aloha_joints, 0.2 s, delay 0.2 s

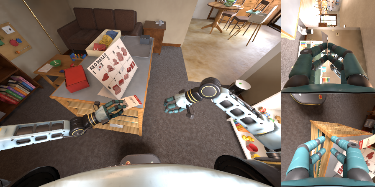R joints 9 61 -16 132 81 -79 -43, 368 -167 957, 10 50 -86, -1 87 50, 12, tips 18 -14 131, 19 14 131, -19 14 131, -19 -14 131. L joints 74 73 -124 127 -118 -34 -9, 381 80 989, 47 -88 0, 0 0 100, 0, tips 18 4 130, 19 -7 130, -19 -6 130, -19 5 130. Torso joints 722. Base. Head -3 53. Camera 126 -2 1418, 61 -3 -80, -5 -100 0
[1.292, 1.275, -2.159, 2.225, -2.063, -0.590, -0.153, 0.00, 0.018, 0.004, 0.130, 0.019, -0.007, 0.130, -0.019, -0.006, 0.130, -0.019, 0.005, 0.130, 0.157, 1.062, -0.281, 2.312, 1.414, -1.382, -0.745, 0.11, 0.018, -0.014, 0.131, 0.019, 0.014, 0.131, -0.019, 0.014, 0.131, -0.019, -0.014, 0.131, 0.722, 0.000, 0.000, 0.000, -0.051, 0.919]

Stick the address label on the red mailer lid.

[1.291, 1.275, -2.157, 2.227, -2.059, -0.587, -0.158, 0.00, 0.018, -0.014, 0.120, 0.019, 0.021, 0.111, -0.019, 0.019, 0.115, -0.019, -0.016, 0.117, 0.154, 1.065, -0.277, 2.312, 1.417, -1.381, -0.748, 0.10, 0.018, -0.014, 0.131, 0.019, 0.014, 0.131, -0.019, 0.014, 0.131, -0.019, -0.014, 0.131, 0.722, -0.005, 0.057, -0.090, -0.050, 0.919]
